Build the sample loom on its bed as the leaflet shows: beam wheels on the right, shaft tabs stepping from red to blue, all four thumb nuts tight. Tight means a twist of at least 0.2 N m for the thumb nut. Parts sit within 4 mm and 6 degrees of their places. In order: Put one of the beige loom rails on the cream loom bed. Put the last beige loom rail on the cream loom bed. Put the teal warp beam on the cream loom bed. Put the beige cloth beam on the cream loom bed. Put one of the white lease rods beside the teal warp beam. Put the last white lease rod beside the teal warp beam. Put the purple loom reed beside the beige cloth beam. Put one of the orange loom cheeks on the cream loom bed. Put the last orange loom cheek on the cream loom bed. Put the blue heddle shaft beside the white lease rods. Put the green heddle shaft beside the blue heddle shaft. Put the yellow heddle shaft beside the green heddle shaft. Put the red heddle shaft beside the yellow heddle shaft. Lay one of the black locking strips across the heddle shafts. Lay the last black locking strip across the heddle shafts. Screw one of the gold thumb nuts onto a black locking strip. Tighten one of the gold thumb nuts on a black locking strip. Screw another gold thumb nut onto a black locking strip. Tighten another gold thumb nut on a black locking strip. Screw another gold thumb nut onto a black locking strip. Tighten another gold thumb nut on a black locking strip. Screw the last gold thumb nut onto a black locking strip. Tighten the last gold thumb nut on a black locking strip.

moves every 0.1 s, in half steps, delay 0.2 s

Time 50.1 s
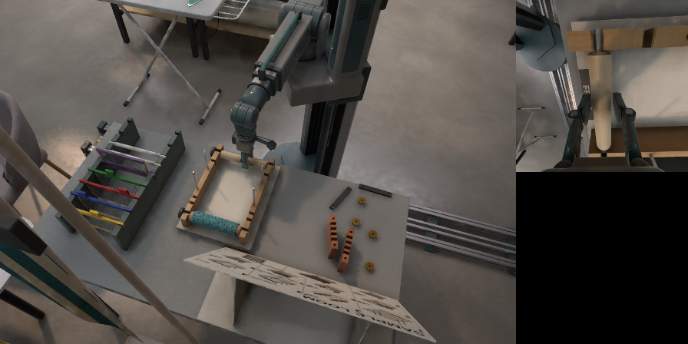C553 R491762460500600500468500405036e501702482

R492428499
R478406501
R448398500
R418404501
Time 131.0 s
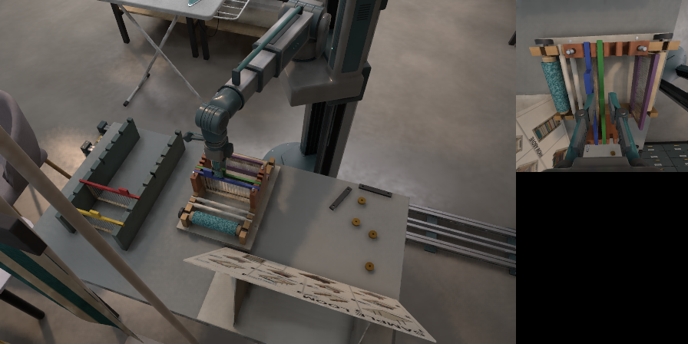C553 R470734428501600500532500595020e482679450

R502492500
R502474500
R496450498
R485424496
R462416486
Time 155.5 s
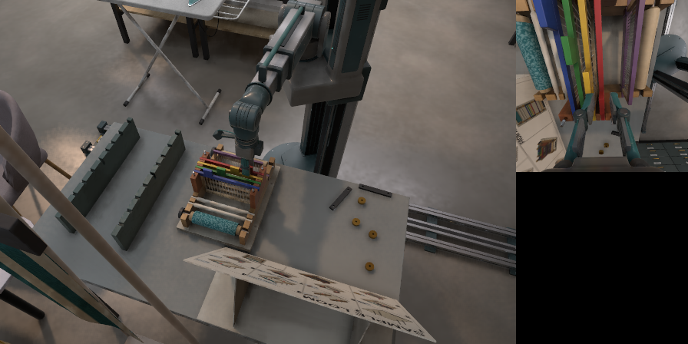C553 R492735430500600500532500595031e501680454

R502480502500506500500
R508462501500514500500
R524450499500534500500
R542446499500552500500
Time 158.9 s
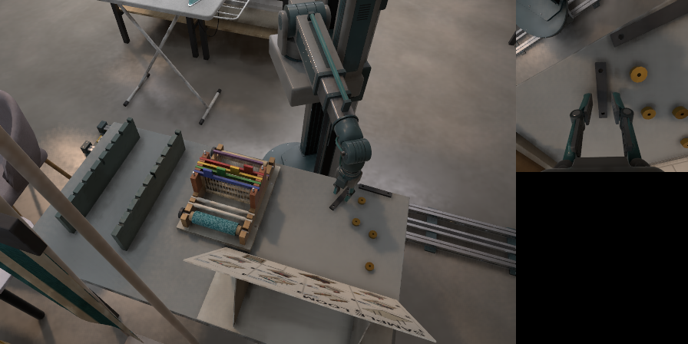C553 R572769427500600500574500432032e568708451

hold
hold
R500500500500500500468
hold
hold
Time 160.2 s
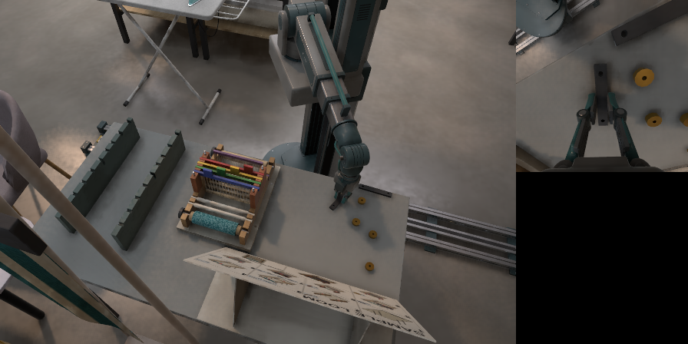C553 R572772427500600500574500432017e568711450

R440396507500488500500
R420396507500488500500
R400402507500488502500
R386410509500488502500
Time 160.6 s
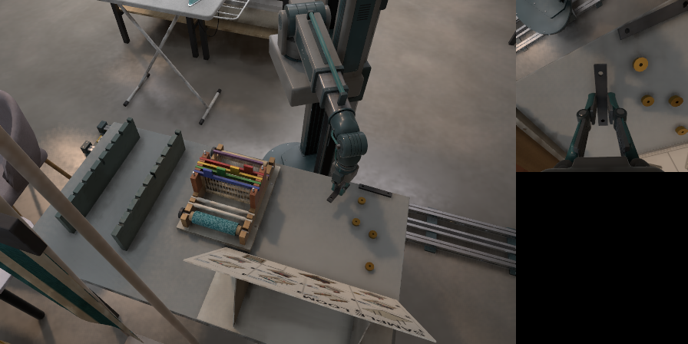C553 R566758427500600500576500435017e563699451

R379422512500488502500
R375432514500486500500
R373440515500486502500
R373446513500486502500
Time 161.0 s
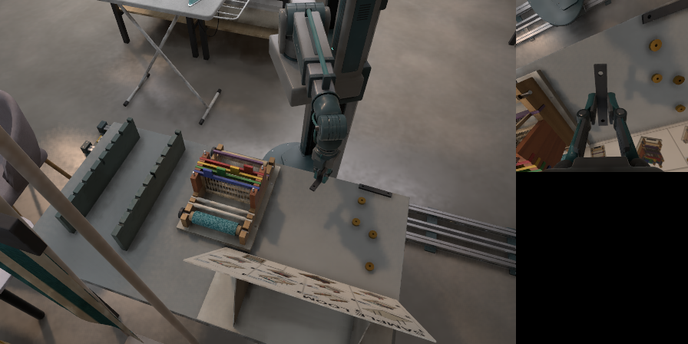C553 R548742429500600500581500441017e548686453

R371452513500488502500
R369456513500488502500
R367460513500486502500
R365464514500486502500
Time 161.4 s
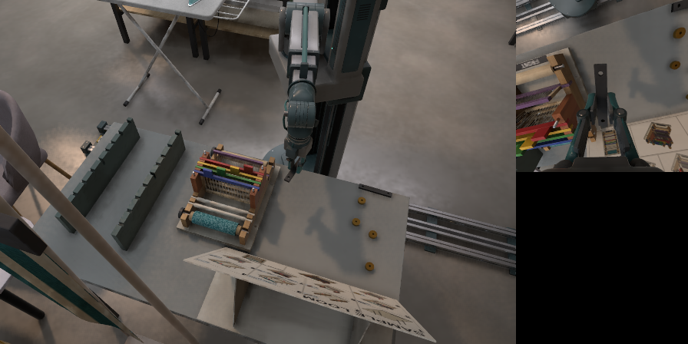C553 R526732431500600499585500447017e530678455

R362468512500486502500
R360474512500488502500
R358482512500488502500
R359486514500488500500
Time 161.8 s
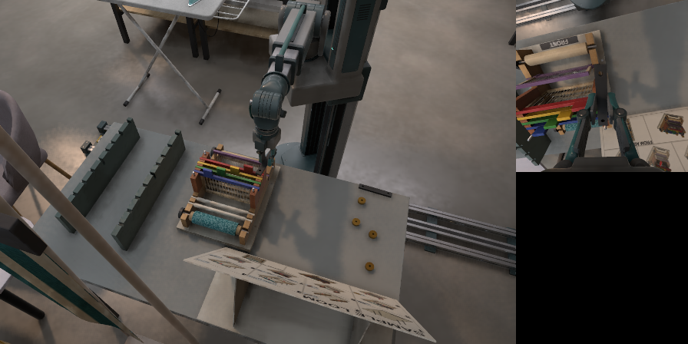C553 R503725433500600499589500454017e511672456

R357492514500486500500
R356496512500486502500
R360502512500488502500
R370506511500492502500
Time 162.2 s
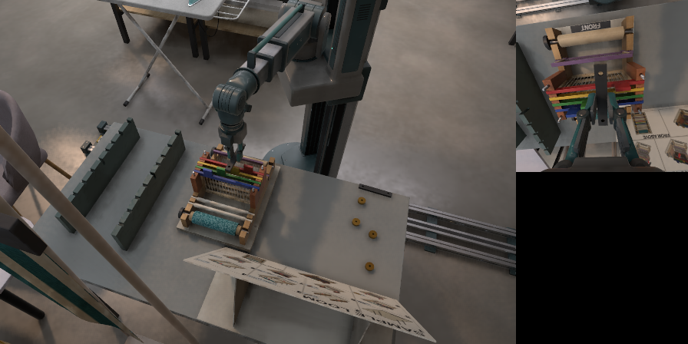C553 R479723435501600499592499461017e490670457

R398516510500494502500
R428524508
R462524504
R486516502
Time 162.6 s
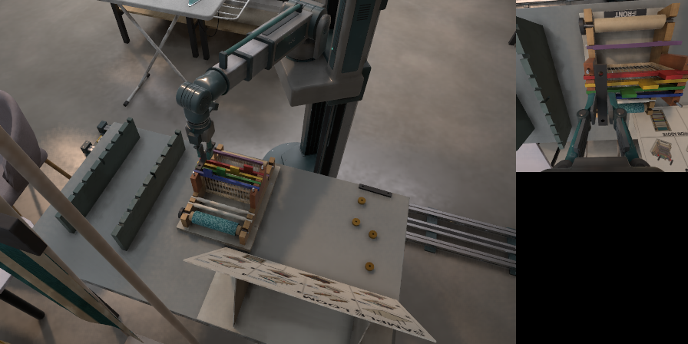C553 R456724436500600499594500467017e470670457

R498510500
R502506500
hold
hold
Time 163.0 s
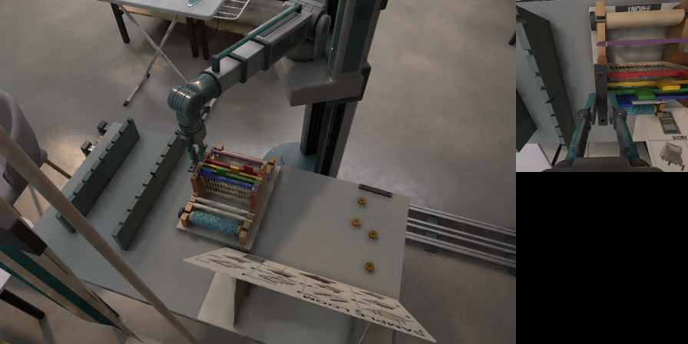C553 R451727437499600499595500468017e467673457

hold
R500502500
R502506498502498500500
R502508498
R504510498
R502510500
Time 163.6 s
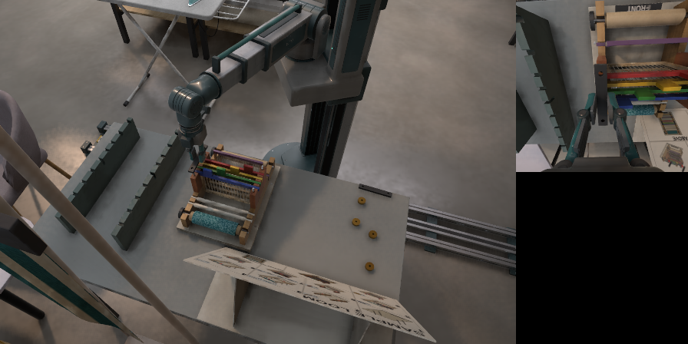C553 R452728437499600500595500468017e467674457

R502512500
R502512500
R500512500
R500512500
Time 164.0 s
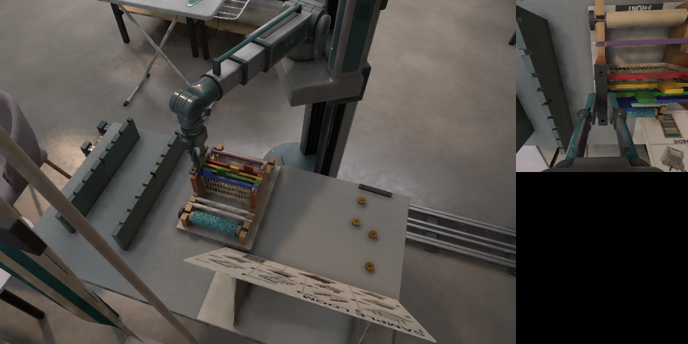C553 R452730437499600500595501468017e467675457

R500512500
R500514500
R502514500
R500514500
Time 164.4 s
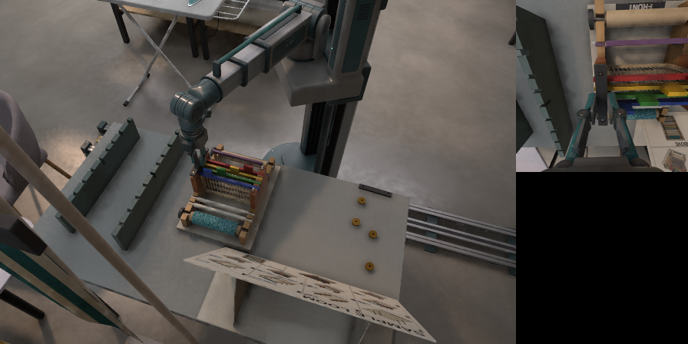C553 R452732437499600500595501468017e467677457

R500514500
R500512500500500498500
R500512500
R500500498502500500500
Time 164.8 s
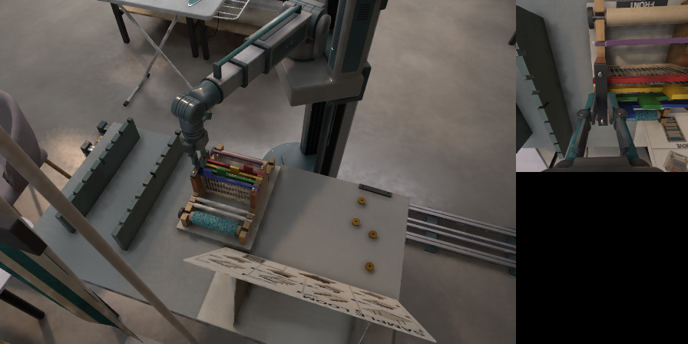C553 R452733437499600499595501468017e467679457

R500498498502500500500
hold
hold
hold
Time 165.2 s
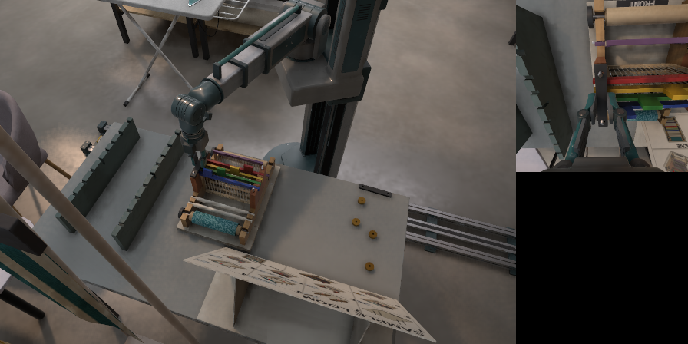C553 R452734437499600499595501468017e467679457

hold
R500500500502500498500
R500502498506500497500
R500502498508500497500
R502504498
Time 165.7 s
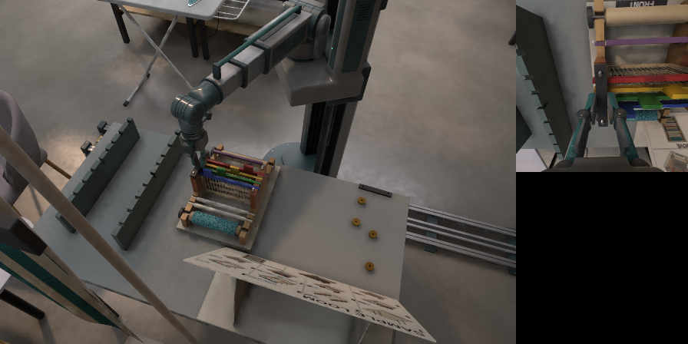C553 R452734436500600500595500468017e467679457

R504504500
R506504501
R504504504
R503504506
R501502506
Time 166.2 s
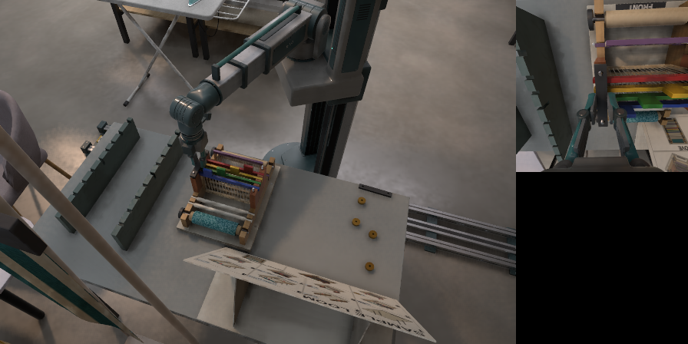C553 R452733436500600502595501468017e467679455

R498502504
R496504500
R498504498
R500502496
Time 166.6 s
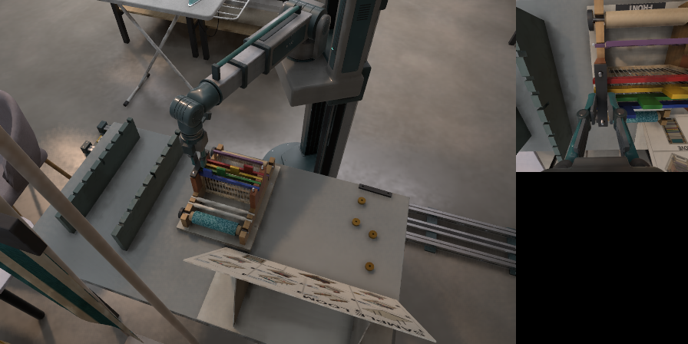C553 R452733437501600502595500468017e467679456

R502502498502500500500
R504500502
hold
hold
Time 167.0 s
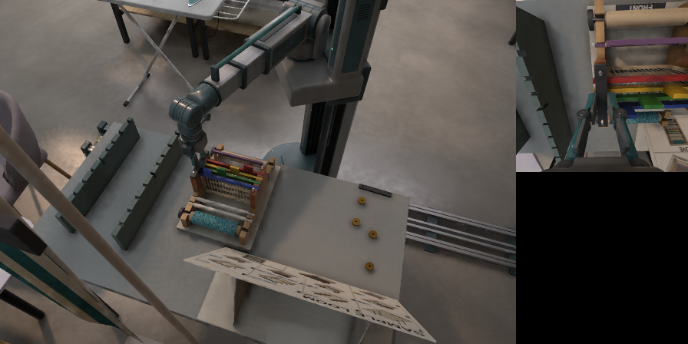C553 R452734436501600503595500468017e466679454

hold
R500502500
R500504500
hold
hold
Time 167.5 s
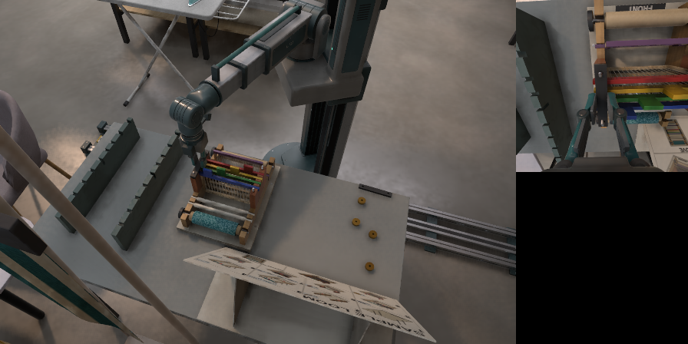C553 R452734437501600504595500468017e466679455

hold
R500500500500500500514
R500500500500500500509
hold
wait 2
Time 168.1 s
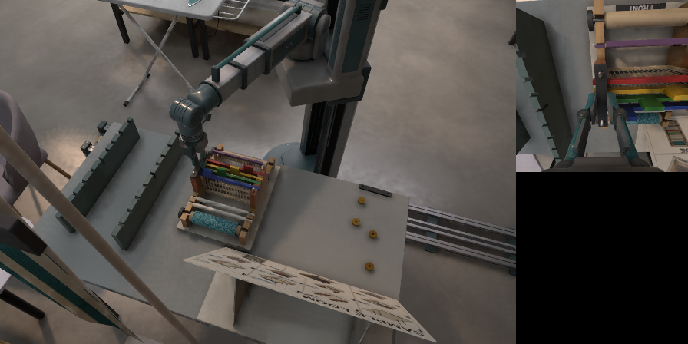C553 R452735437501600504595500468017e466679455

hold
R500498500
R502482500
R506464501500498500500
R528446501500492500500
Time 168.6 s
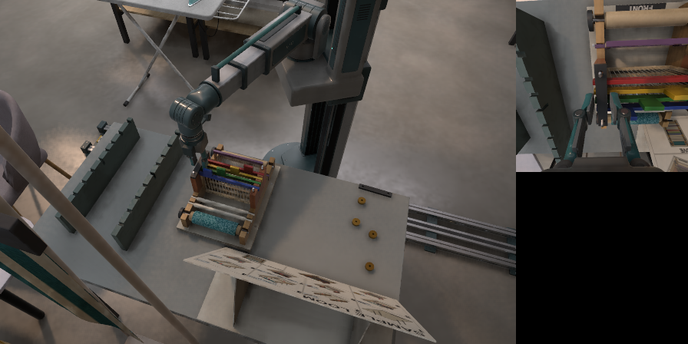C553 R452734437501600504595500468026e466679455

R557438502500484500500
R591448500500474500500
R614466497500468500500
R630484495500464500500
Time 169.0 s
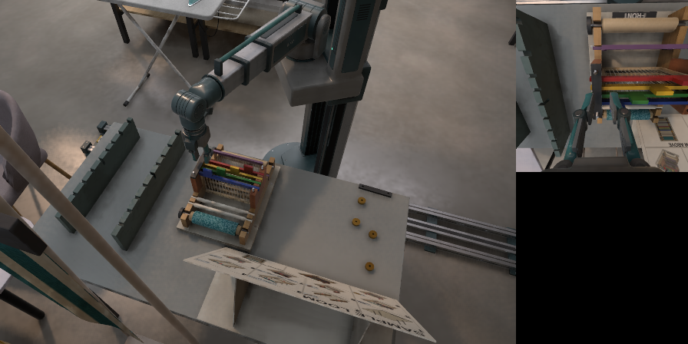C553 R456727437501600504596500472026e470673455

R636494494498464498500
R636500494498464498500
R634504495498462498500
R632510495500460498500
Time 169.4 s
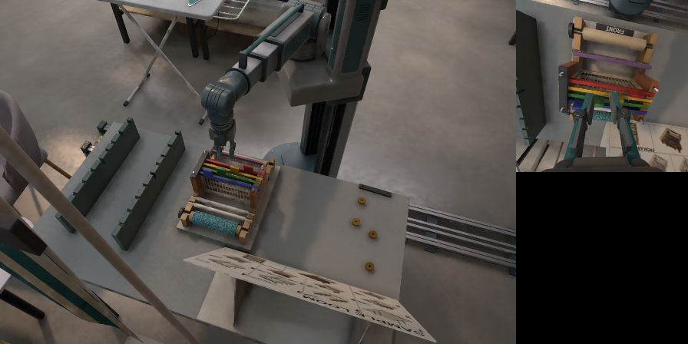C553 R477722436500600503600501492026e489669456

R630514495500460498500
R628518495500460498500
R629522497498460498500
R629526497498460498500
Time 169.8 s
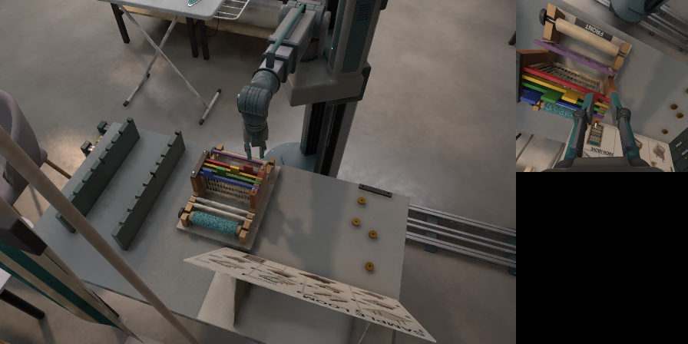C553 R500724435499600503599500515026e509671457

R629530499498460498500
R629532499500460498500
R629534499500460498500
R627536498500460498500
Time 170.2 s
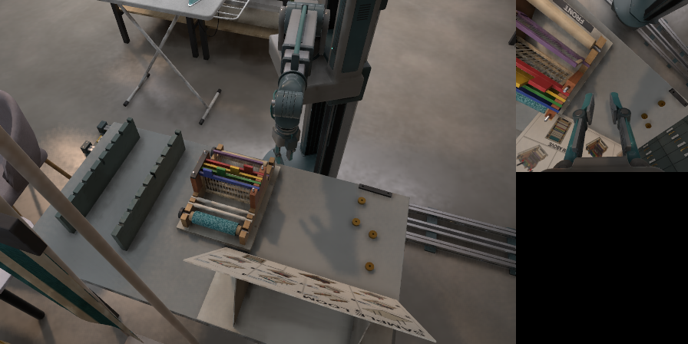C553 R523728435499600502592500538026e528674458

R625542498498462498500
R623546498498462498500
R623550498500462498500
R621554498500460498500
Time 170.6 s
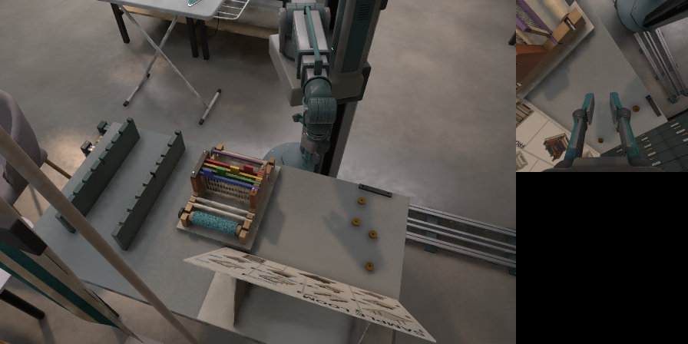C553 R545734434499600501581500559026e546680459

R619556500500460498500
R617558501500460498500
R617560499500462498500
R618560496500462498500
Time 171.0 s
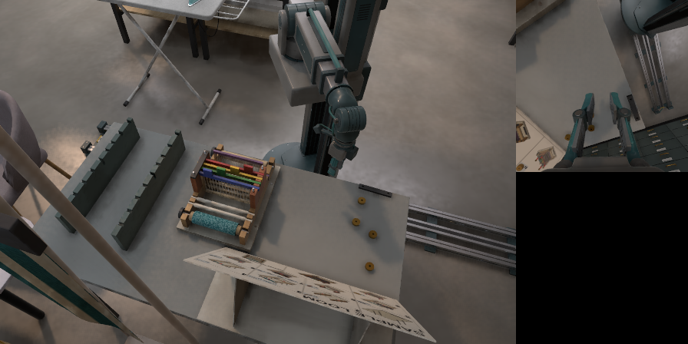C553 R566743434499600501565500576026e563687459

R618560496500464496500
R614558497500470496500
R606554498500476498500
R588544498
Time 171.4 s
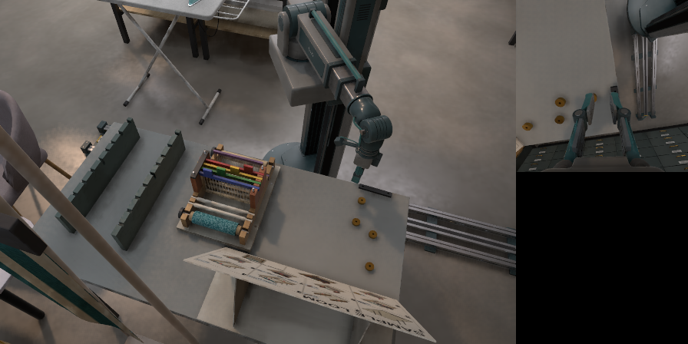C553 R586754434499600500546500589026e580695458

R568532498
R540520497500498498500
R518512498
R504506500
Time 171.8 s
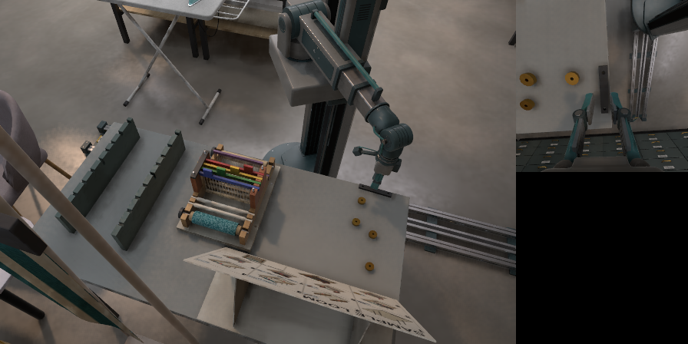C553 R603762433499600500536500593026e593702457

hold
hold
R496520500500500500506
R494540501
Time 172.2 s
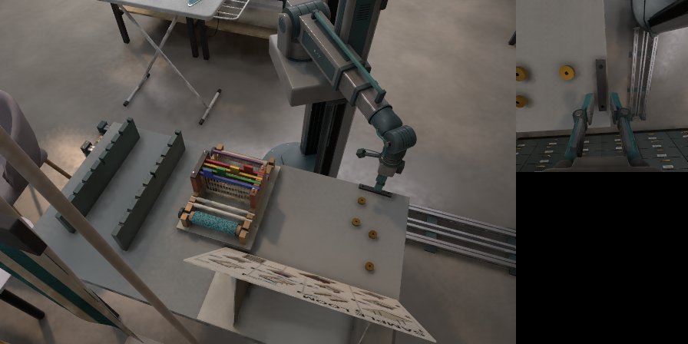C553 R605763433500600500536500593026e595704456

R494552501
R496550500
R498534502
R500516502498502500500
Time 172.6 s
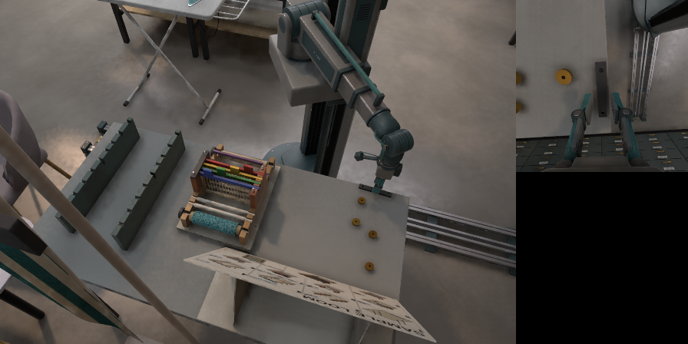C553 R604769433500600500536500593032e594708456

hold
R500500500
hold
hold
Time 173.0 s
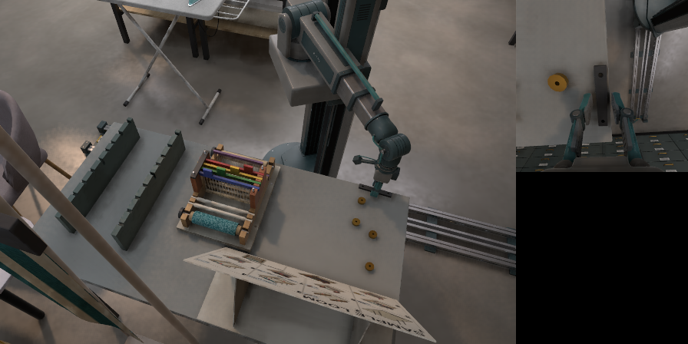C553 R604773434500600500536500593032e594712457

hold
hold
R500500500500500500468
hold
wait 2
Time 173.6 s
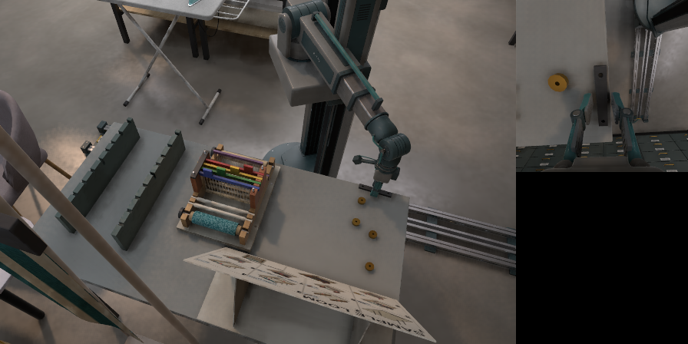C553 R604773434500600499537501593027e594712457

hold
hold
R498490500
R492472499
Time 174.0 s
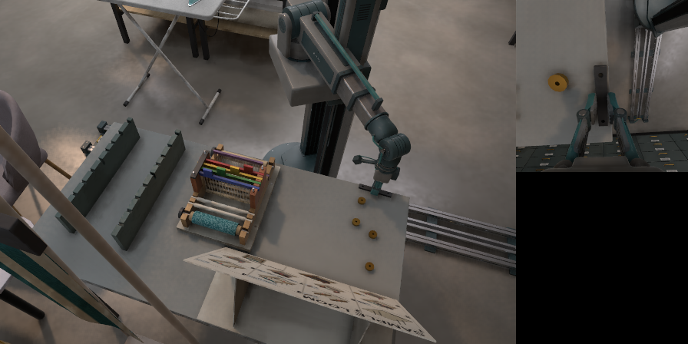C553 R604773434500600499537501593017e594712457

R475452497500510500500
R449434496500524500500
R423424493500536500500
R404422489500542500500
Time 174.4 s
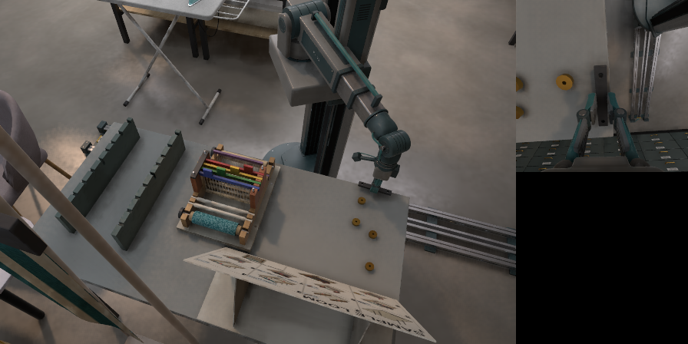C553 R602768433500600499539501592017e593708457

R396426486500548500500
R392430486500550500500
R390434488500552500500
R390434488500552502500
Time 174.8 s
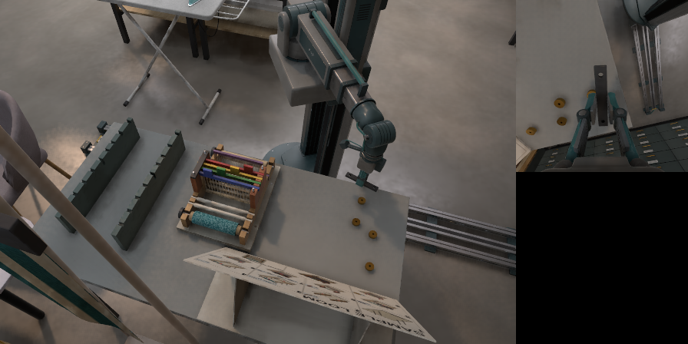C553 R585754431501600499561500579017e580697456

R390438486500554502500
R390446484500554502500
R388452485500554500500
R386454485500552500500
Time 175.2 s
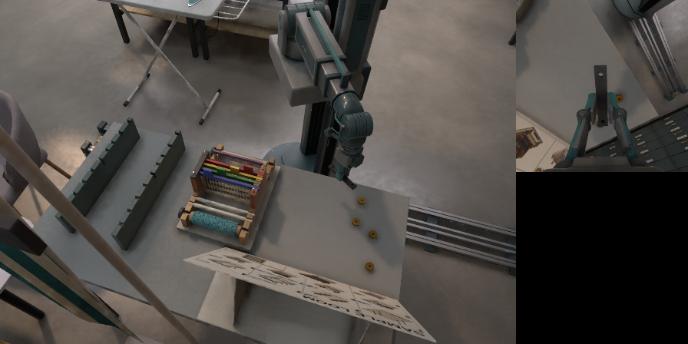C553 R566743429500600499583500556017e565688455

R386456487500552502500
R384458485500552502500
R383462483500554502500
R381468483500554500500
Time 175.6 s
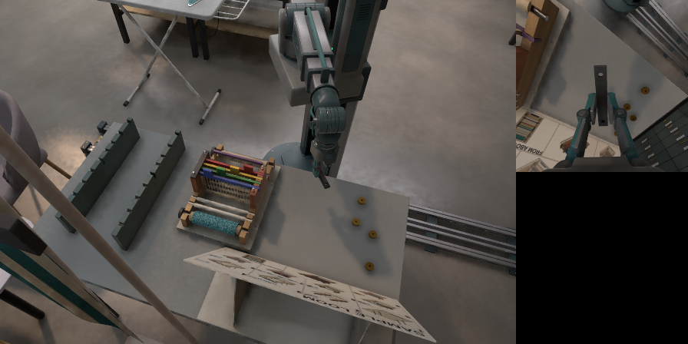C553 R546735427500600499596500527017e548681452

R381472483500554500500
R380476486500552502500
R378482486500550502500
R377484484500544502500
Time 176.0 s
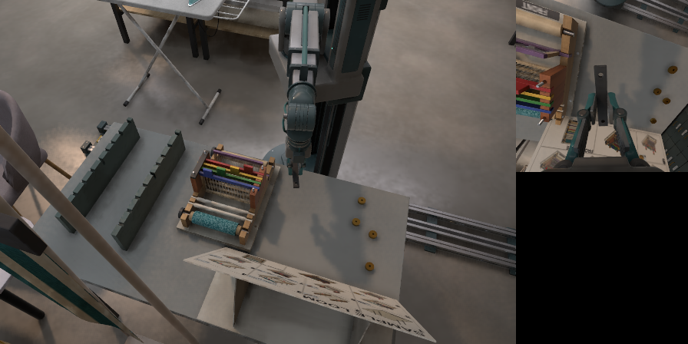C553 R526729424501600499600499495017e531676449

R388486485500534500500
R408488486500520500500
R439492491500510502500
R467498496
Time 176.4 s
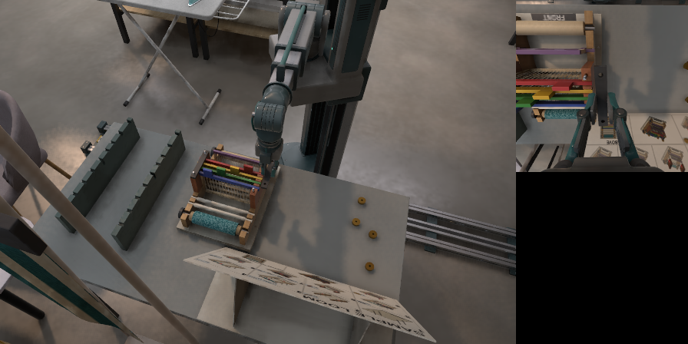C553 R506727421500600499596499471017e514673446

R488502499
R498504502
R500504502
hold
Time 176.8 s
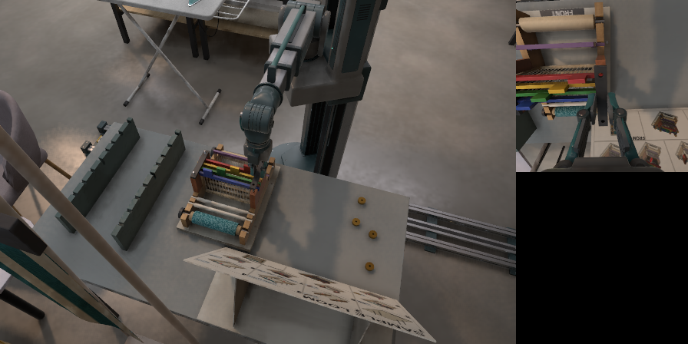C553 R500726421499600500595500468017e508672444

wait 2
R500502500
R500504500
R500510502500500498500
R500512502
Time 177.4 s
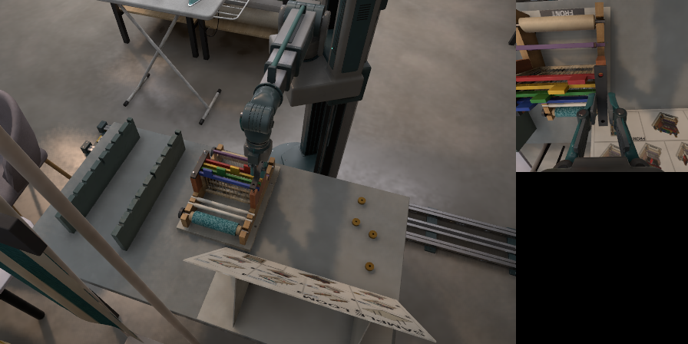C553 R500727421499600499595501468017e508673444

R500514504
R500514502
R500514500
R500514500
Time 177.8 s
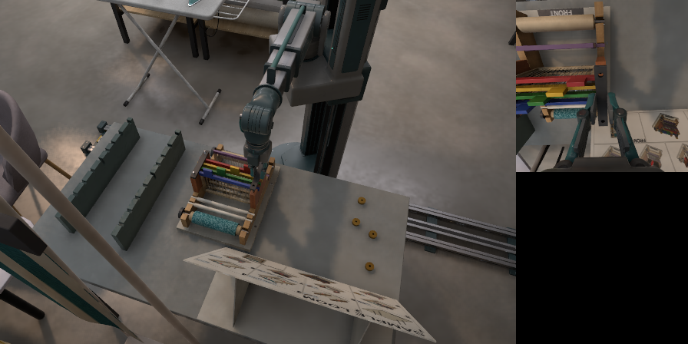C553 R500729421500600499595500468017e507675445

R500512500
R500512500
R500512500
R500512500
